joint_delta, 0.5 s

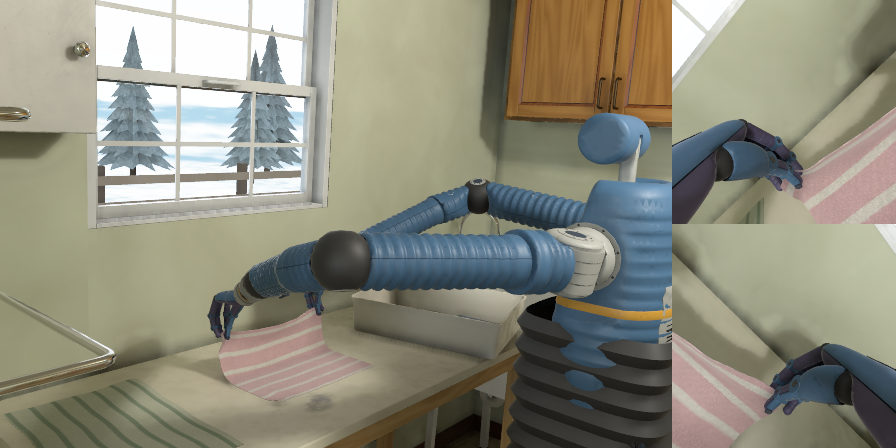R joints 98 5 -112 83 55 -64 93, 812 182 118, 9 0 -100, 100 0 9, 0, tips 15 32 144, 24 47 143, 6 47 143, -11 41 138. L joints 101 68 -118 97 45 -30 60, 812 532 120, 27 0 -96, -96 0 -27, 0, tips 14 -34 144, 24 -43 143, 6 -47 143, -11 -42 137. Torso joints 452. Camera -521 1585 703, 66 -73 -16, -73 -68 5

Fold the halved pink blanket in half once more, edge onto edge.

R524517500591485457560500t501514499i497491496m500495497 L508566513586462469513500t501486499i497509497m499506497r500499500 T498
